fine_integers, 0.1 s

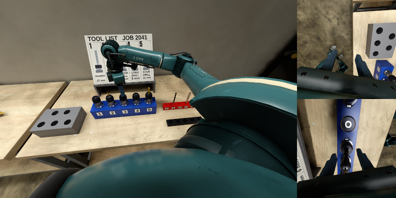R 496 -202 987, 0 0 -100, -95 30 0, 54. L 493 266 1052, 0 0 -100, 64 -77 0, 50. Base. Head -40 46. Camera 91 -52 1338, 53 -45 -72, -64 -76 0
49629,-20250,98693,18582,-25315,-15,5413,49278,26622,105182,-29510,-10740,-16,4985,0,0,0,-7004,7984

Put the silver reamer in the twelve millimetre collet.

49581,-20225,101738,20475,-23807,-5,5413,49264,26626,105181,-29521,-10746,-47,4985,-1,-1,3,-6994,7984
